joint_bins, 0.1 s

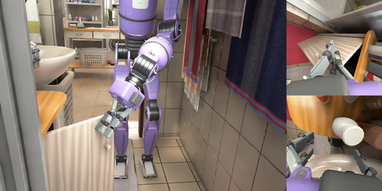R joints 18 83 -14 95 79 -72 12, 439 -514 828, 0 0 -100, 0 -100 0, 128. L joints 62 -2 -13 41 36 -42 48, 690 -166 692, 39 -54 -74, 43 -60 67, 0. Torso joints 469. Camera 1324 -123 1026, -94 12 -33, 11 99 4

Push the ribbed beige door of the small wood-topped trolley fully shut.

128 128 128 128 128 128 128 255 120 125 126 135 125 132 129 1 128
